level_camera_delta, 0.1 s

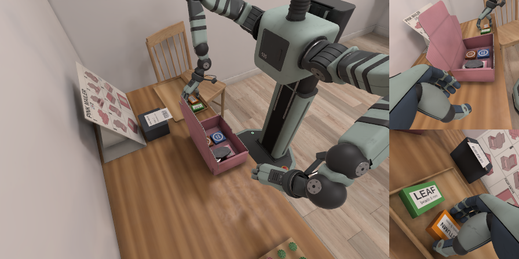R -58 708 806, 0 100 0, -82 0 -57, 54, tips 12 6 104, 18 72 105, 3 73 105, -10 73 102. L 189 556 284, 18 91 38, 91 0 -42, 31, tips 13 -18 104, 18 -60 105, 3 -61 105, -10 -62 102. Base. Camera 1528, -5 76 65, 100 6 0

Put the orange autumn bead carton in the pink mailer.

R499501500500500500499t500501500i500499500m500499500r500500500 L500500500500500500501t500500500i500500500m500500500r500500500 B500500500
